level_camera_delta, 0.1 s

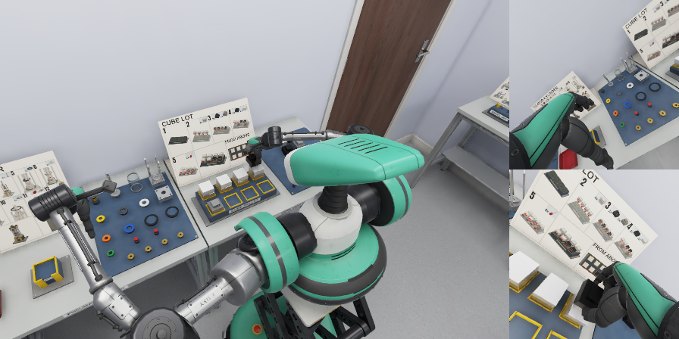R 49 883 906, 0 100 1, -53 -1 85, 28, tips 15 17 124, 15 76 125, 7 45 62, -10 42 56, -22 41 51. L -408 685 449, 0 100 -1, 50 -1 -86, 96, tips 15 12 123, 21 -106 124, 4 -106 125, -13 -107 122, -28 -104 102. Base. Camera 1017, 4 72 69, 100 -6 0

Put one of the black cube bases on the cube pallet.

R476502450500500499485t502522496i502479495m500500500r500500500l500500500 L500500500 B500500500
